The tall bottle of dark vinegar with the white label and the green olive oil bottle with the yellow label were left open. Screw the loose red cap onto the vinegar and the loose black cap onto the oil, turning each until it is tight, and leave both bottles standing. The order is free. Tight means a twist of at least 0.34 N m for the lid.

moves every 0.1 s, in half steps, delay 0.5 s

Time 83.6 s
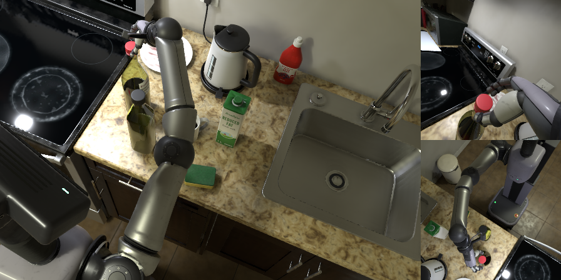C561 R465713438454588494487501599048t512509605i520570605m505570605r492534555e497696347

Re502508502
hold
Rt500503500i500497500m500497500
R500498500t500505500i500495500m500495500
Ri500495500
Rt500504500i500495500m500495500
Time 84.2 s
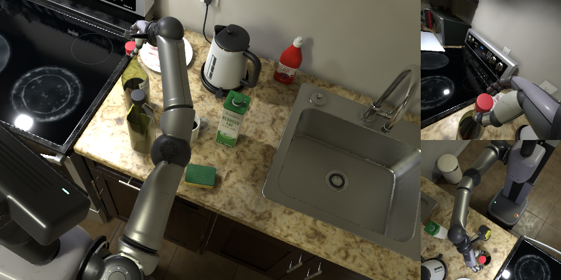C561 R465714438454588493486501599048t513509605i520570605m505570605r492534555e496697347

R498498500t500504500i500495500m500495500
Rt500504500i500495500m500496500
R498498498500502500500t500504500i500495500m500496500
R498500498500510500500t500499500i500495500m500496500
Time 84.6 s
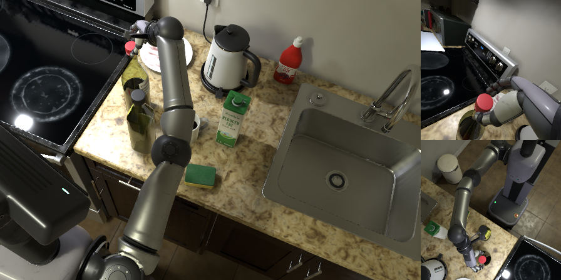C561 R465714438454588493486501599041t513512605i520566605m505566605r492534555e496697348

R498500498500520498500i500499500m500496500
R499502496500534498500m500496501e549494477
R497502493502548500500m500495500
R498502491502564500500t500506499i500496499m500499499
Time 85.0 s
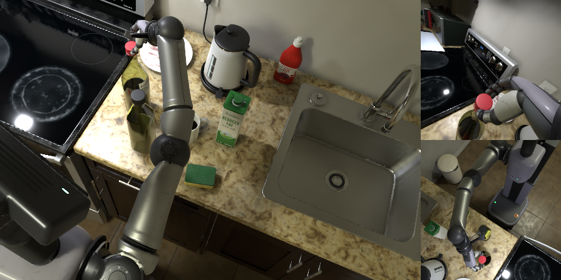C561 R465714438454588493486501599033t513516605i520561605m505561605r492534555e495697348

R496504489502576500500t501513498i499493499m500497498r500501498
R494504489502584500500t501512498i499494499r500500497e508444471
R492506490502588500500t502512498i499493498m500496498e486444479
R491504492502590500500t503513498i499492498m500495498r500500498e463448490
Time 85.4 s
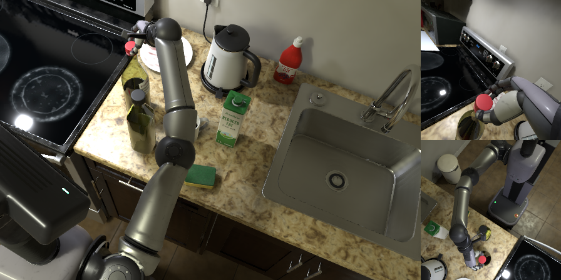C561 R466714439454589498498501600031t512514605i520559606m505557606r492534555e502696345

R491504494500590500500t503514497i499491498m500494498r500500498
R491504494500590500500t503517497i499490498m500493498r500500498
R491504496500590498500t503518495i499489497m500492497r500500498
R491502496500590498500t503519495i498488497r500500498
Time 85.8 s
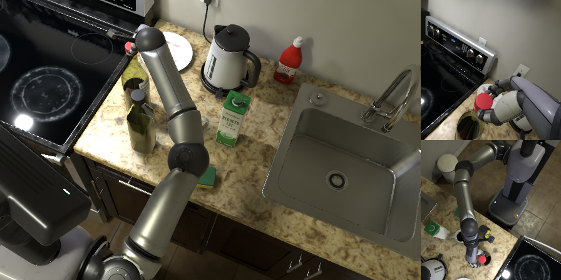C561 R466714438457589517538500593028t511517604i520559606m505557605r492534553e505688340

R490502498500590498500t504519495r500500498e392510531
R490502500500584498500r500501498e391530535
R490502500500578500500e389548535
R490502498500564500500
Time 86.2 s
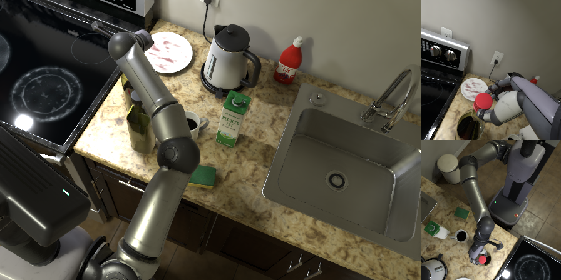C561 R465715437470589535576500565027t512517604i520558606m505556605r492534551e495681340

R491502496500548500500t502515497i499490498m499493498r500501499
R493500496500530500500t501506499i500496499m500497499r500500499
R496498497t500499500i500501500m500501500r500499500
R498496498500496500500t500498500i500502500m500502500r500499501
